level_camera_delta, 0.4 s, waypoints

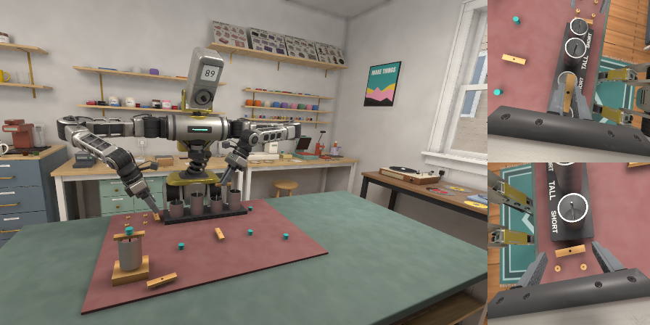R -317 359 784, 43 87 24, 49 0 -87, 83. L -66 282 874, -46 86 -20, -39 0 92, 15. Base. Camera 1269, 1 22 98, 100 -6 0

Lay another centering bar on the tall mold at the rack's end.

R500500500501499500499 L474529490500501500495 B500500501
